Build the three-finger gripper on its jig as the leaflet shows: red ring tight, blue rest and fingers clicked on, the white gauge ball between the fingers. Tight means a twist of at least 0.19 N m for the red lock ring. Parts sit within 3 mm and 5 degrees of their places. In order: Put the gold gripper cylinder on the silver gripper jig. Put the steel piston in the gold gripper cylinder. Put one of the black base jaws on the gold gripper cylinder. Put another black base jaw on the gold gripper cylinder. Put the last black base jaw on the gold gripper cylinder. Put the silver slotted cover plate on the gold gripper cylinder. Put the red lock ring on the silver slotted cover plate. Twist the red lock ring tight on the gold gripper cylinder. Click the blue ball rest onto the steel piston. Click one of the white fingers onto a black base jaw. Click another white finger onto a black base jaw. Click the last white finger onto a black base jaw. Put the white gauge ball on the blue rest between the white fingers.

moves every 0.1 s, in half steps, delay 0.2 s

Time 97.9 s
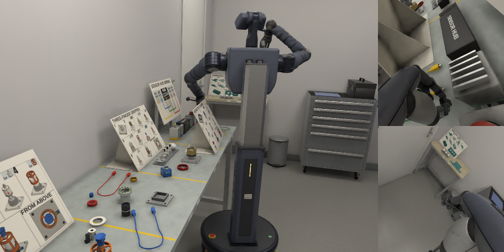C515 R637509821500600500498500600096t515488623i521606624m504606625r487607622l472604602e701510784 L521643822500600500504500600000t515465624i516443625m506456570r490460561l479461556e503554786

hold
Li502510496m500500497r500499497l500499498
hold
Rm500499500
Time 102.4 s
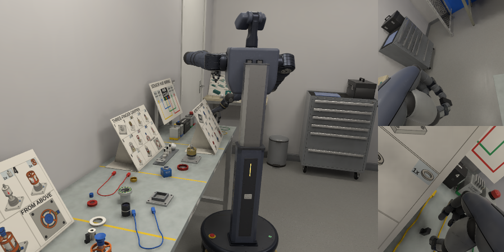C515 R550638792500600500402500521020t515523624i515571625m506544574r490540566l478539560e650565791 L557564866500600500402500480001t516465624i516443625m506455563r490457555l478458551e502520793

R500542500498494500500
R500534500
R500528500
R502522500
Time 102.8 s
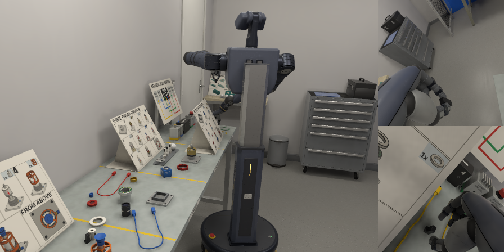C515 R550645792500600500402500518020t515523624i515571625m506544574r490540566l478539560e648567789 L557564866500600500402500480001t516465624i516443625m506455563r490457555l478458551e502520793

R502512500
R500504500
hold
hold
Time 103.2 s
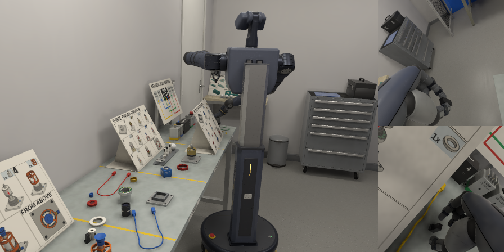C515 R550649792500600500402500518020t515523624i515571625m506544574r490540566l478539560e647568788 L557564866500600500402500480001t516465624i516443625m506455563r490457555l478458551e502520793

Rt500508500i500493500
Rt500511500i500490500
Rt500511500i500490500
Rt500505500
Rt501503499i501496499m500500499r500500499l500500499
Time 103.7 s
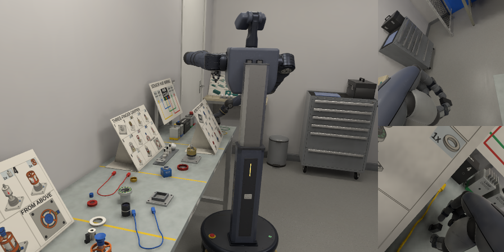C515 R550649792500600500402500518012t515528624i515565625m506544574r490540566l478539560e647568788 L557564866500600500402500480001t516465624i516443625m506455563r490457555l478458551e502520793

Rt500501500i500498500m499500500r500500499
Rt500503500i500497500
Rt500501500i500499500
Rt501505498i501496498m501500498r500500499l501500499
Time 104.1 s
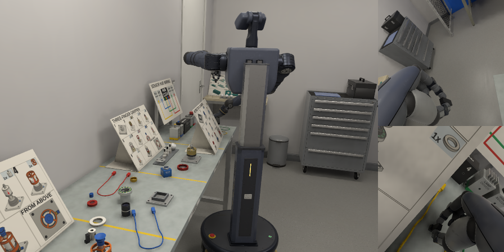C515 R550649792500600500402500518003t515534624i516559625m506544574r490540566l478539559e647568788 L557564866500600500402500480001t516465624i516443625m506455563r490457555l478458551e502520793

Rt501509497i502492497m501500497r500500497l501500497
R500498500i501492497
R500492500i501491497m500500497r500500497
R500484500m500500497r500500497l501500498
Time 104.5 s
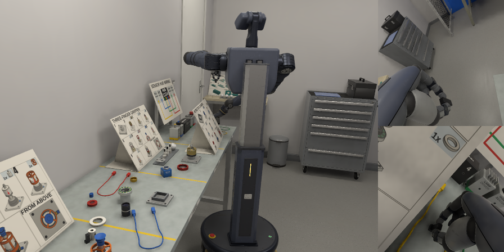C515 R550649792500600500402500518001t515535623i517558625m506544572r490540564l479539557e647568788 L557564866500600500402500480001t516465624i516443625m506455563r490457555l478458551e502520793

R500478500m500500497l501501498
R500472500t500509497m500500497r500500497l500500498
R502468500t501509497m500500497r500501497l500500498e510490506
R500474498
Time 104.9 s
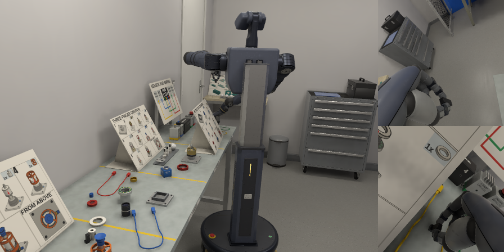C515 R550646792500600500402500518001t515535624i516558624m507544569r490540560l479540555e648567789 L557564866500600500402500480001t516465624i516443625m506455563r490457555l478458551e502520793

R500486498m500500497r500501498l500501498
hold
hold
Rm500501498r499501499l500501499
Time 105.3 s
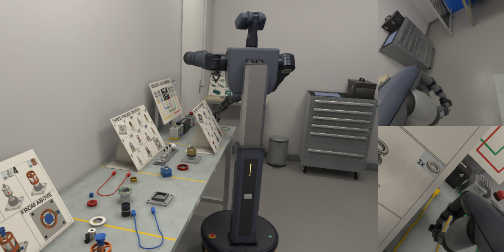C515 R550641792500600500402500518000t515535623i516558624m507544566r490541558l479540553e649565790 L557564866500600500402500480001t516465624i516443625m506455563r490457555l478458551e502520793

R506490500
R518474498
R537460491500504500500m500500499r500502499
R556456484500506500500
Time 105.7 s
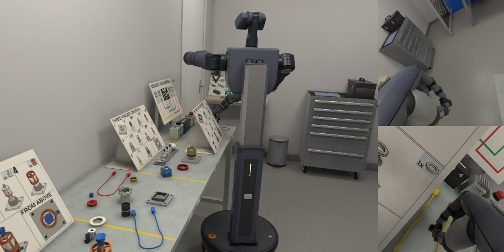C515 R551640792500600500402500518001t515535623i516558624m507545563r490542557l478541552e650565791 L557564866500600500402500480001t516465624i516443625m506455563r490457555l478458551e502520793

R569452478500506500500
R574448473500506500500
R567452473
R558460475500504498500
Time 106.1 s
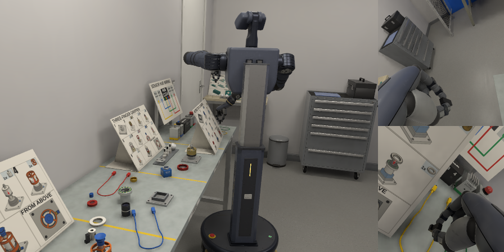C515 R563630788499600500402499522001t515535623i516558624m507545563r490543556l478542551e663562791 L557564866500600500402500480001t516465624i516443625m506455563r490457555l478458551e502520793

R545476480500504498500
R533496485
R520506491500502498500
R509504496
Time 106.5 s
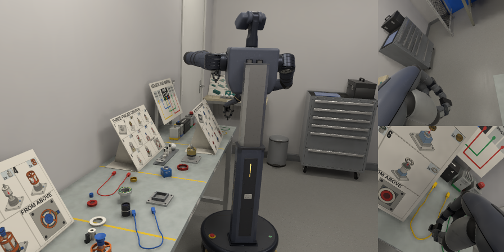C515 R575623783500600500403500525001t515535623i516558624m507545563r490543556l478542551e676559789 L557564866500600500402500480001t516465624i516443625m506455563r490457555l478458551e502520793

hold
hold
hold
B498500499
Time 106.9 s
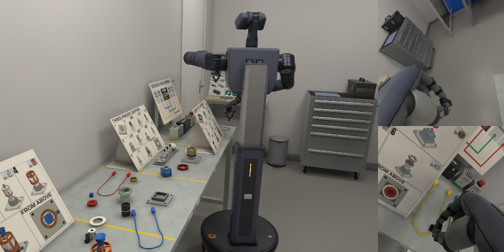C515 R577624783500600500403500525001t515535623i516558624m507545563r490543556l478542551e679559788 L557564866500600500402500480001t516465624i516443625m506455563r490457555l478458551e502520793

B494500498
B487500496
B480500493
B472500490
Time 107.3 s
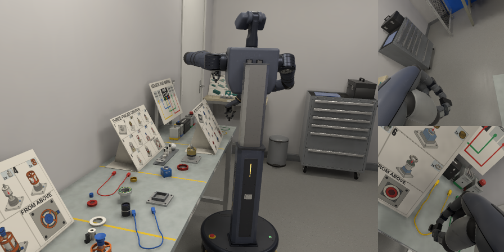C515 R577624781500600500403500526001t515535623i516558624m507545563r490543556l478542551e679559787 L558565865500600499402500480001t516465624i516443625m506455563r490457555l478458551e502520792

B466500488
B460501486
Lt503490497i501509497 B454501484
B448501483
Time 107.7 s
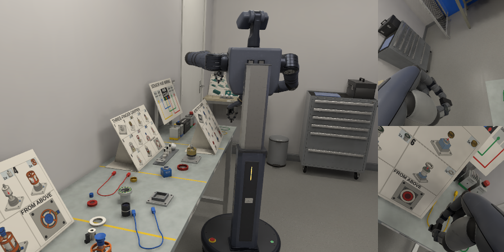C515 R580624769500600500404500529001t515535623i516558624m507545563r490543556l478542551e681559773 L563564853500600500401500483001t516465624i516443625m506455563r490457555l478458551e505520783

B443501482
B439501480
B436501479
B433501477
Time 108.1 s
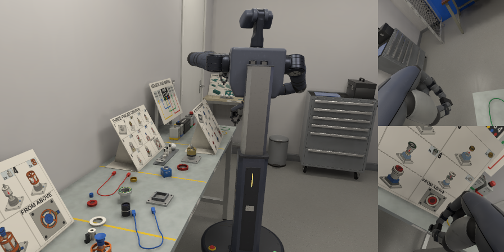C515 R584624743500600500406500535001t515535623i516558624m507545563r490543556l478542551e685559738 L572564828500600499401500489001t517465624i516443625m506455563r490457555l478458551e510520760

Lt500490497 B430502476
L502500500 B429502475
L501498498 B428502476
B427502477
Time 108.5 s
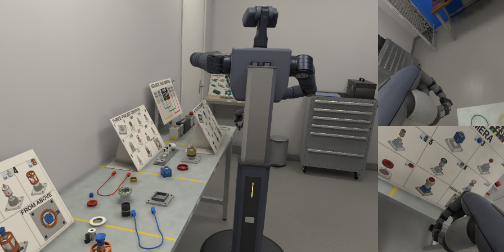C515 R586624717500600500409500541001t515535623i516558624m507545563r490543556l478542551e687559711 L580564803500600500400500496001t517465624i516443625m506455563r490457555l478458551e513520742

B427502477
B429502477
B431502477
B433501478
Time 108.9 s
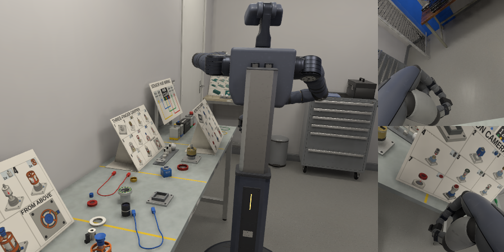C515 R587624682500600500412500548001t515535623i516558624m507545563r490543556l478542551e687559663 L588564768500600500400500504001t517465624i516443625m506455563r490457555l478458551e516520711

B436501480
B440501480
B445501481
L499502502t499490497 B450501483
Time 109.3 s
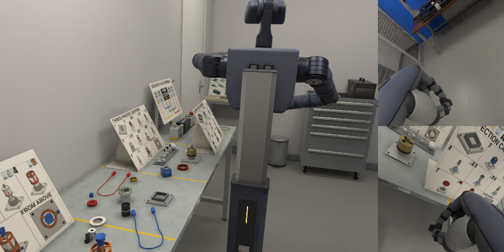C515 R585624655500600500416500554001t515535623i516558624m507545563r490543556l478542551e683559630 L591564741500600500401500510001t517465624i516443625m506455563r490457555l478458551e517520688

B455501485
B461501487
B467501490
B474500492
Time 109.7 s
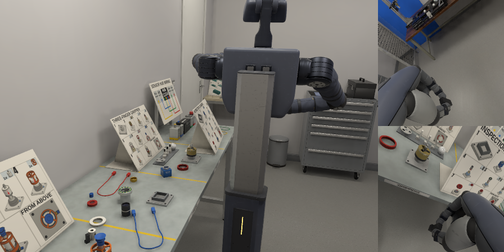C515 R583624637500600500418500557001t515535623i516558624m507545563r490543556l478542551e681559610 L593564723500600500401500515001t516465624i516442625m506455563r490457555l478458551e516520675

B481500495
B488500496
hold
B499500504
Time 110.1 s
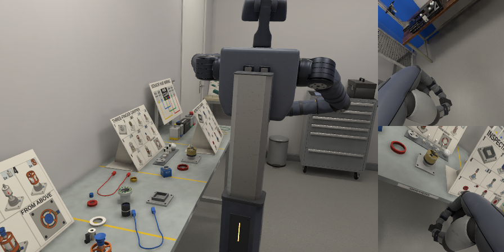C515 R581623627500600500419500559001t515535623i516558624m507545563r490543556l478542551e678559595 L593564712500600500401500517001t515465624i516442625m506455563r490457555l478458551e515520664

B500500516
B500500530
L493496498 B500500544
R493498498 L491496498 B500500555
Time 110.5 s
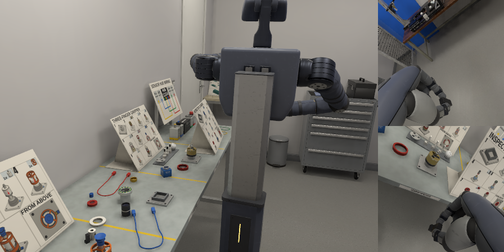C515 R579624627500600500417500556001t515535623i516558624m507545563r490543556l478542551e677559597 L589565713500600500401500514001t515465624i516442625m506455563r490457555l478458551e513520663

B500500564
L496500501 B500500570
R500500500 B500500573
L500500498 B500500574
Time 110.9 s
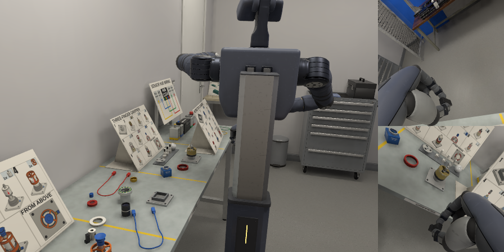C515 R564624628500600500409500541001t515535623i516558624m507545563r490543556l478542551e667559614 L558564714500600500400500497001t515465624i516442625m506455563r490457555l478458551e495520653

B500500574
B500500570
B500500563
B500500554
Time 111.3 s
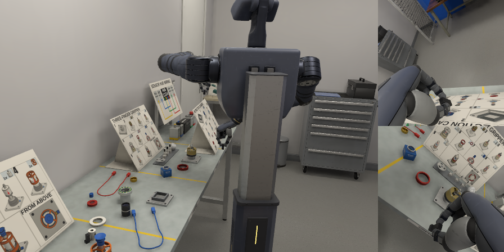C515 R544624625500600500402500518001t515535623i516558624m507545563r490543556l478542551e645559638 L517564706500600500404500472001t515465624i516442625m506455563r490457555l478458551e468520629

B500500544
L506498500 B500500532
B500500518
R502500501
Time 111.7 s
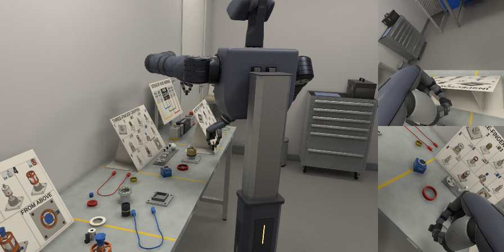C515 R534624621501600500400501505001t515535623i516558624m507545563r490543556l478542551e633559647 L496564699500600500408500460001t515465624i516442625m506455563r490457555l478458551e459520617

R504500501 L505500503
hold
hold
L500498498
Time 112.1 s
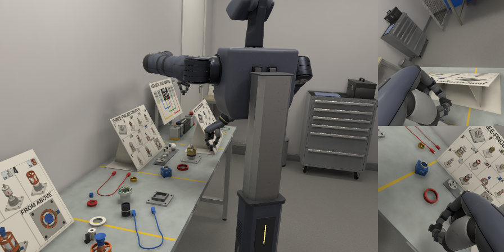C515 R533624620500600500400500503001t515535623i516558624m507545563r490543556l478542551e630559649 L494564698500600500409500458001t515465624i516442625m506455563r490457555l478458551e457520613

hold
hold
hold
R489486513500504500500
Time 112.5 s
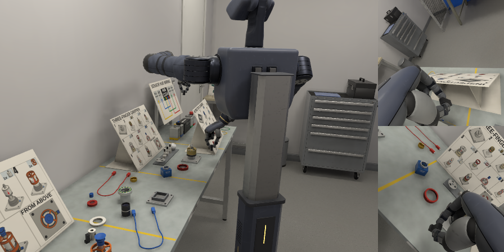C515 R532624620500600500400500503001t515535623i516558624m507545563r490543556l478542551e630559649 L494564697500600500409500458001t515465624i516442625m506455563r490457555l478458551e457520613

R472474530500508502500
R454480553499514502500
R442494571498518500500
R437500586500522500500
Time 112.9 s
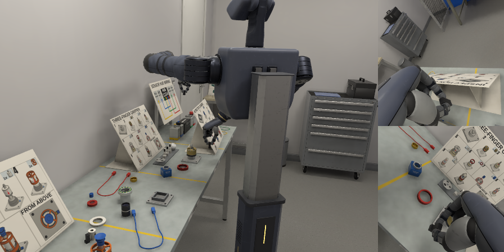C515 R527620627499600500400499509001t515535623i516558624m507545563r490543556l478542551e627557650 L495564697500600500409500458001t515465624i516442625m506455563r490457555l478458551e457520614

R438502590500522502500
R446504580501520504500
R455506565500516502500
R463506551500510502500
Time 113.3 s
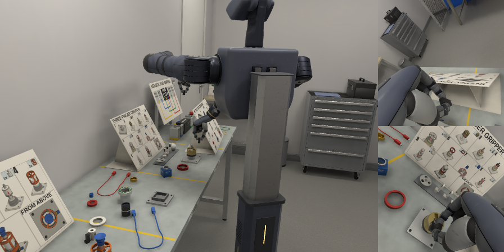C515 R515621643499600499403499523001t515535623i516558624m507545563r490543556l478542551e619556651 L494564698500600500409500458001t515465624i516442625m506455563r490457555l478458551e457520613

R472506536500506502500
R485506520
hold
hold
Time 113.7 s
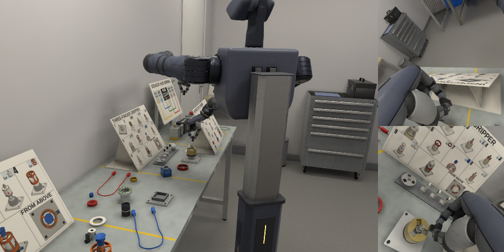C515 R508622653498600499404498529001t515535623i516558624m507545563r490543556l478542551e610555651 L494564698500600500409500458001t515465624i516442625m506455563r490457555l478458551e457520613

hold
hold
R501512496
R501526496502502501500
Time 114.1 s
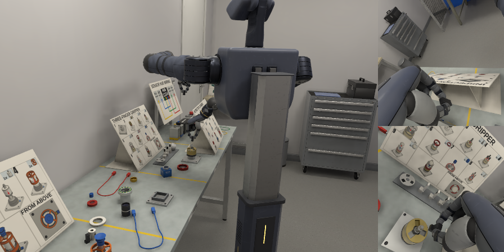C515 R508622653498600499404498529001t515535623i516558624m507545563r490543556l478542551e610556651 L494564698500600500409500458001t515465624i516442625m506455563r490457555l478458551e457520613

R501532496
R501530498
R500524500
R500522500
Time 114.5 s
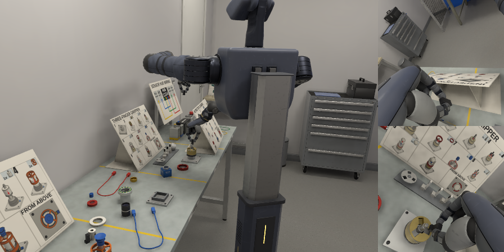C515 R508629653497600500405497530001t515535623i516558624m507545563r490543556l478542551e610559649 L494564698500600500409500458001t515465624i516442625m506455563r490457555l478458551e457520613

R500518498
R500514498
hold
R502502500
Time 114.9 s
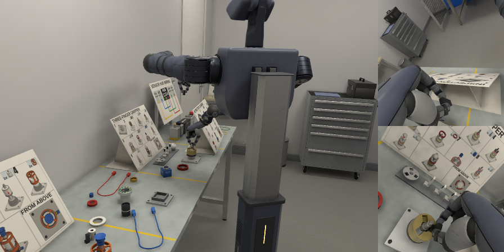C515 R508632653497600500405497530001t515535623i516558624m507545563r490543556l478542551e610561648 L494564698500600500409500458001t515465624i516442625m506455563r490457555l478458551e457520613

hold
hold
R500506500
R500512500
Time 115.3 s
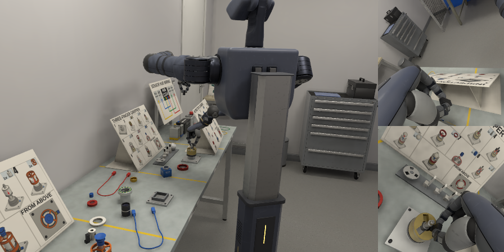C515 R508633653497600500405497530001t515535623i516558624m507545563r490543556l478542551e610561648 L494564698500600500409500458001t515465624i516442625m506455563r490457555l478458551e457520613

hold
R500502500
hold
hold
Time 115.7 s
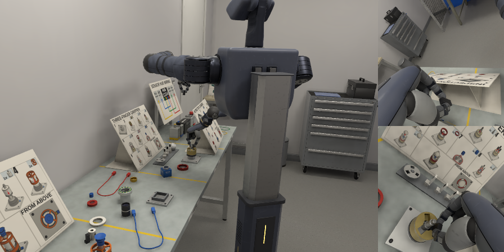C515 R508635653497600500405497530001t515536623i516558624m507545563r490543556l478542551e609562648 L494564698500600500409500458001t515465624i516442625m506455563r490457555l478458551e457520613

Rt501504499i501496499
R500498500t500499500i500499500 Lt502491497i502510496
Rt500498500i500501500
R500496500t500497500i500503500
R500492500t500497500i499504500
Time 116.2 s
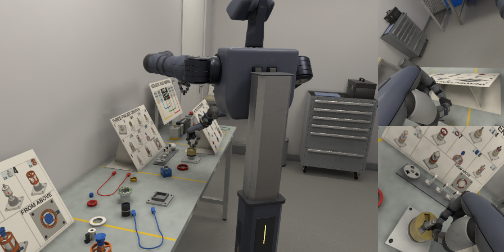C515 R508634653497600500405497530002t515535624i516558625m507545563r490543556l478542551e609562648 L494564698500600500409500458001t515465624i516442625m506455563r490457555l478458551e457520613

R500484500t500494500i499507500m500500502r500499502l500499501 L501502496
R502476500t500494500i499507500m500497504r500497503l500499504 L505516480500498500500
R501472498t500495501m500500505r500499505l500499503 L507534461500496500500
R500472498t500497501i500503501m500498506r500499503l501499505 L508548440502492500500
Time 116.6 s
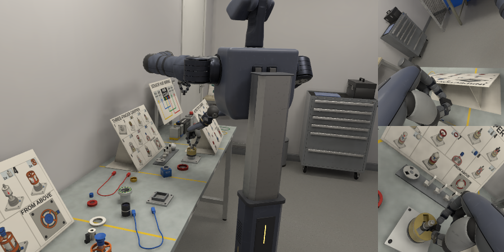C515 R508632653497600500405497530010t515529624i515564625m507545564r490542557l478541552e610560649 L495565697500600500409500458001t516465624i516443625m506455563r490457555l478458551e455521612

R501474498m499500507r500500502l501499504 L508554424501488498500
R521474501t500499500r500501504l501499504 L508562411501486498500e437514423
R546474501500500498500m500501504r500500504 L509568407500482500500
R576482506 L517576411500480500500
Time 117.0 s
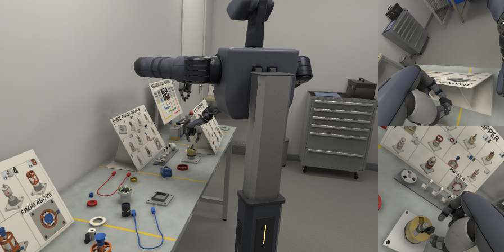C515 R509626653497600500405497530016t515525625i515569626m506543571r490541561l479540557e612558650 L496575683501600501412501452001t516465624i516443625m506455563r490457555l478458551e443525599

R597494508l500500501 L525582419501478498500
R606500510500500498500r500499501 L532588430501478498500
R605496508 L534592438500480498500
R603494507r500499501 L535594444500482500500
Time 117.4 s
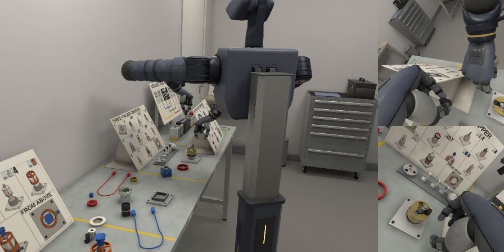C515 R523623654498600501405498530016t515525624i515569626m507543574r490541565l479539559e625555651 L499590667501600502420502440001t516465624i516443625m506455563r490457555l478458551e436528588

R598494504r500500501 L534592448502484500500
R582496500500500498500 L531578453502488500500
R567502495 L523564459502492500500e503538489
R546514495 L516548467500494500500
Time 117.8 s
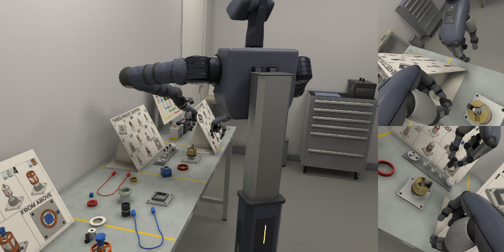C515 R545622655498600501405498530016t515525624i515569626m507543574r490540566l478539560e646550648 L506610654501600502429503430001t516465624i516443625m506455563r490457555l478458551e435536584

R530522497500500498500 L510536475500496500500
R514516499 L505520486
hold
hold
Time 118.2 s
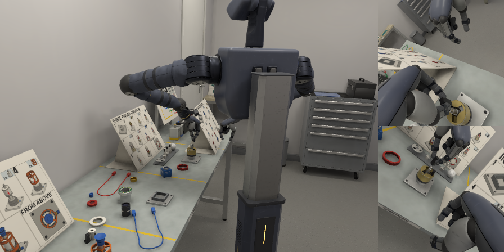C515 R556625654499600501405499530016t515525624i515569626m507543574r490540566l479539560e655549644 L510622647501600503432503426001t516465624i516443625m506455563r490457555l478458551e436543581

hold
L500514500501502504500
L500528500500506506500
L500532500
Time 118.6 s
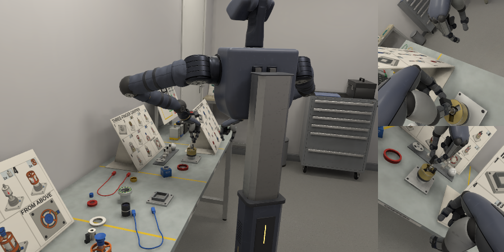C515 R557625654500600501405499530016t515525624i515569626m507543574r490540566l479539560e655549644 L510623646501600503432503427001t516465624i516443625m506455563r490457555l478458551e436544581

L499528502
L500526500
L500522498
L500516498
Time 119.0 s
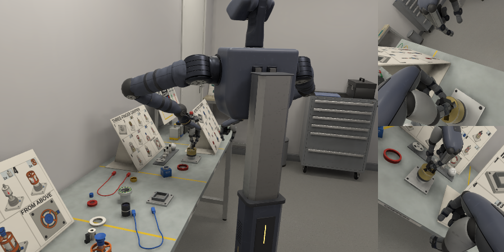C515 R557625654500600501405500530016t515525624i515569626m507543574r490540566l479539560e655549644 L510630646499600503430501428001t516465624i516443625m506455563r490457555l478458551e437546583

R502500500 L500512500
L500508500
hold
hold
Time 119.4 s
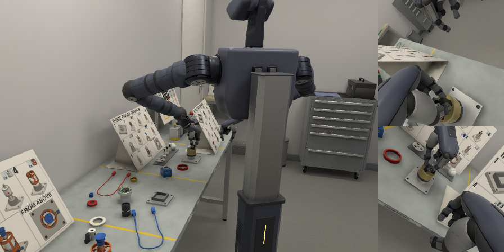C515 R557625654500600501405499530016t515525624i515569626m507543574r490540566l479539560e655549644 L510633646499600503430501428001t516465624i516443625m506455563r490457555l478458551e438549583

hold
L500506500
L500512500
hold
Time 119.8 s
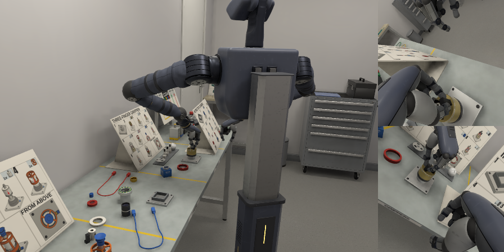C515 R557625654500600501405499530016t515525624i515569626m507543574r490540566l479539560e656549644 L510634646499600503430501428001t516465624i517443625m506455563r490457555l478458551e438549583

hold
L500502500t500489497i501509498
hold
Lt500492498i500507498
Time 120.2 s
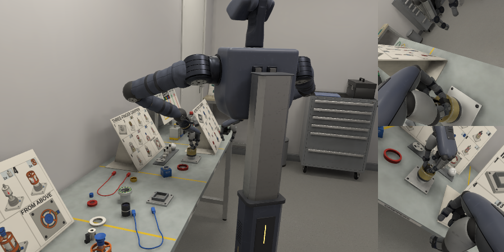C515 R557625654500600501405499530016t515525624i515569626m507543574r490540566l479539560e656549644 L510635646499600503430501428001t516465624i516443625m506455563r490457555l478458551e439550583

Lt500497499i500502499
L500500500t500501500i500499499
Lt500502500i500498500
L499498502t501503500i500497500
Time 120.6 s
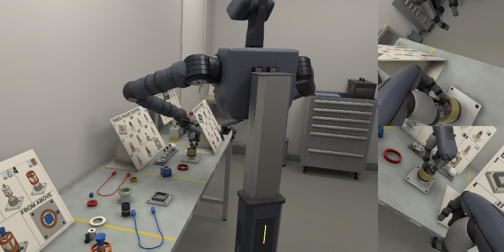C515 R557625654500600501405499530016t515525624i515569626m507543574r490540566l479539560e656549644 L510635646499600503430501428002t515466624i516442625m506455563r490457555l478458551e439550583

L500492500t501504500i500496500
L500484500t500507500i500492500m500501505r500502504l501502502
L500476500i499492500m500501504r500501503l500501502
L500472500m500501508r500502507l501502506
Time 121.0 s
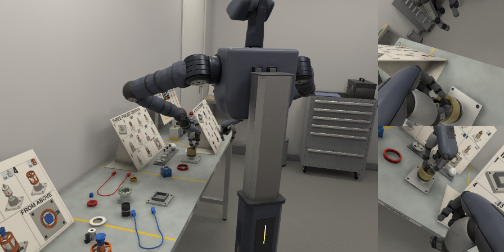C515 R557625654500600501405500530016t515525624i515569626m507543574r490540566l479539560e656549644 L510633646499600503430501428007t516469624i516439625m506455563r490457556l478458551e438549583

L500472500t499502500m500500504r500501504l500501503
L501476498500498500500m500499504l501502504
L497480495500482500500m500500502r500500502l500501503
L493484487498462500500m500500502
